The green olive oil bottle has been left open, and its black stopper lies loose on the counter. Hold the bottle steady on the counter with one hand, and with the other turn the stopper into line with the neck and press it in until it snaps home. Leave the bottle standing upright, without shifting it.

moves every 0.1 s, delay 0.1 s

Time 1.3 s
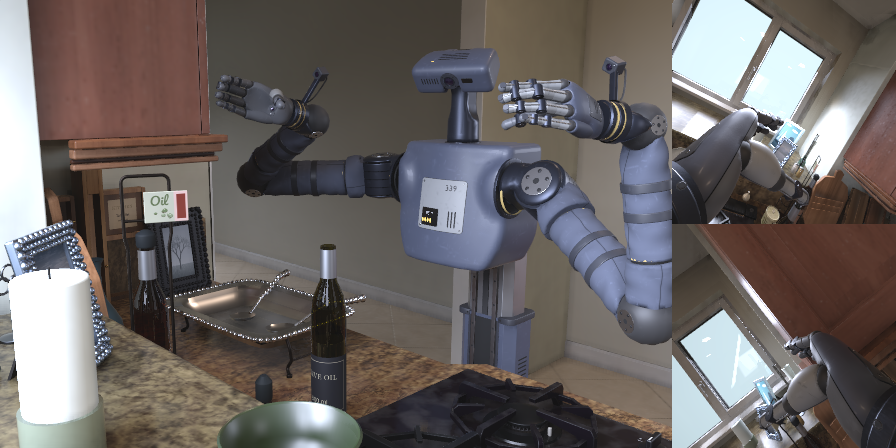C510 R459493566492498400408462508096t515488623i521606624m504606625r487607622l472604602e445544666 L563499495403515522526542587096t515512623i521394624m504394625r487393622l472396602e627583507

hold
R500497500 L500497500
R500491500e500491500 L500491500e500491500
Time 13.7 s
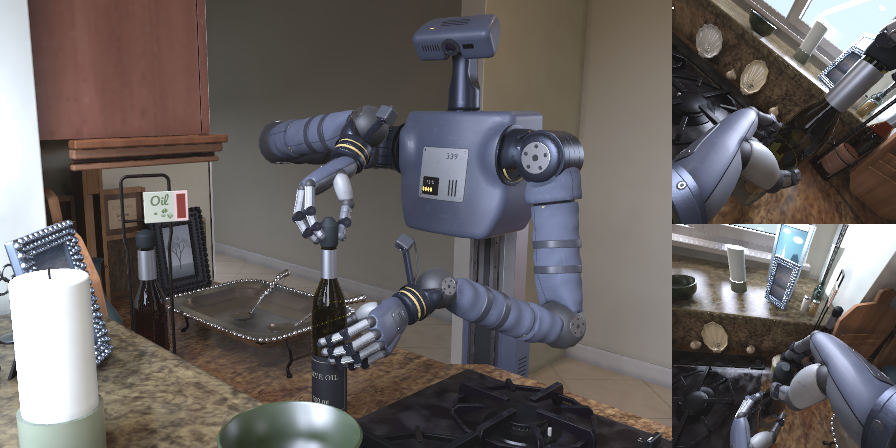C510 R496548501513589457409493459021t516529624i522565625m504566625r488559622l472561609e468518598 L496591501406534500501500600049t515486624i521422625m504421625r487421621l473425609e608605557

Rt503537483i498477491m501485494
hold
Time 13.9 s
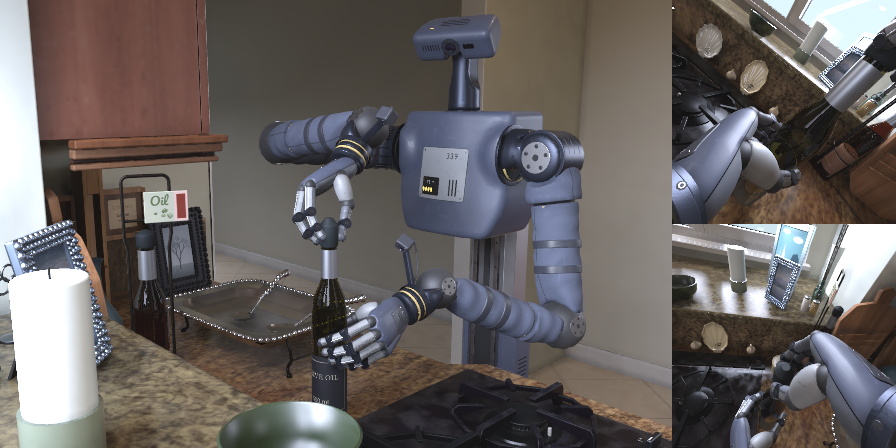C510 R497548501513589457409493459021t516529624i522564625m504566625r488559622l472561609e468518598 L496591501406534501501500600049t515486624i521422625m504421625r487421621l473425609e608605557

hold
R500505499
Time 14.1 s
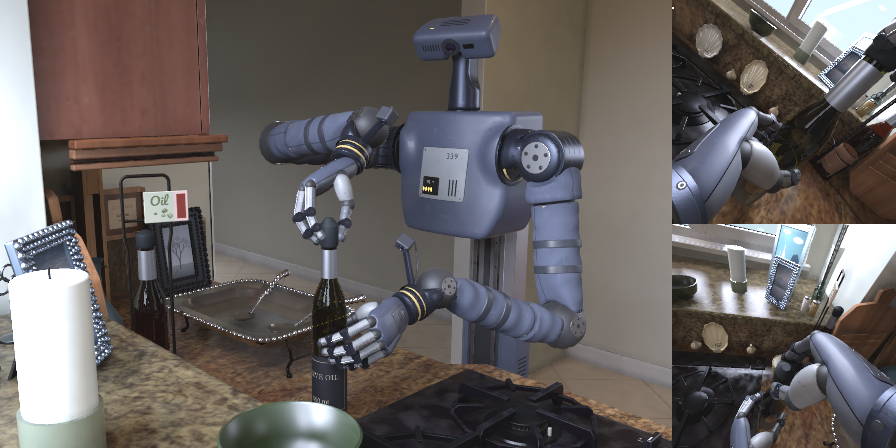C510 R497548501513589457409493458021t516529624i520565625m504566625r488559622l472561609e468518598 L496591501406534501501500600049t515486624i521422625m504421625r487421621l473425609e609605557

R500501499
R500499499
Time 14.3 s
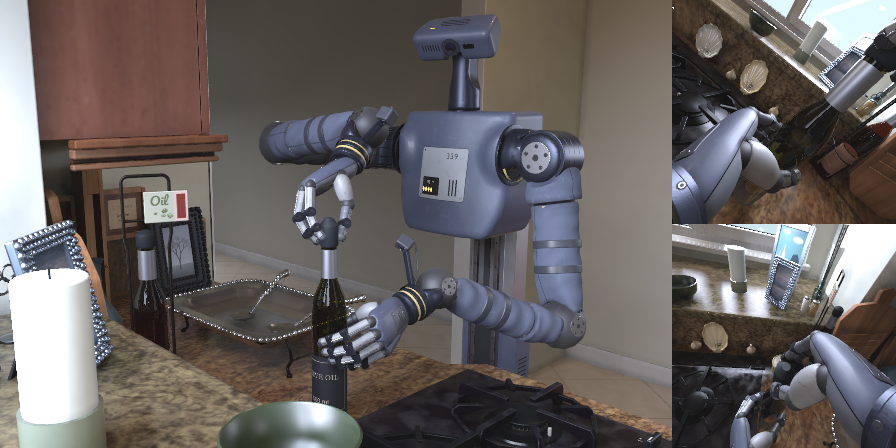C510 R497548501513589457409493458021t516529624i521565625m504566625r488559622l472561609e468518598 L496591501406534501501500600049t515486624i521422625m504421625r487421621l473425609e609605557

R500498499
Rt503534485i500478492
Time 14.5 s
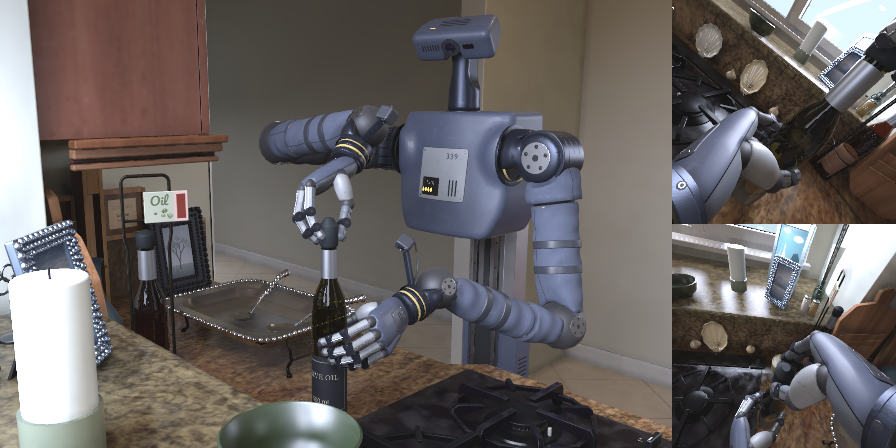C510 R497548501513590458409493458021t515529624i521565625m504566625r488559622l472561609e468518598 L495591501406534501501500600049t515486624i521422625m504421625r487421621l473425609e609605557

Rt502527490i500483494m501488496
Rt502528489i499482493
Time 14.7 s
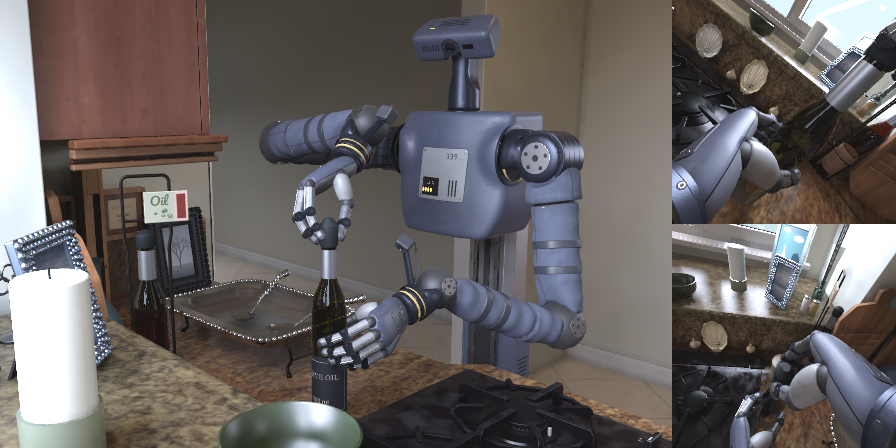C510 R496548501513590458409494458021t515529624i521564625m504566625r488559622l472561609e469518598 L495591501406534501501500600049t515486624i521422625m504421625r487421621l473425609e609605557

R500498500t502532487i498481493m501487495
Rt502526491i498484495m501489496 Lt501477496i500512498m500507499r500503500
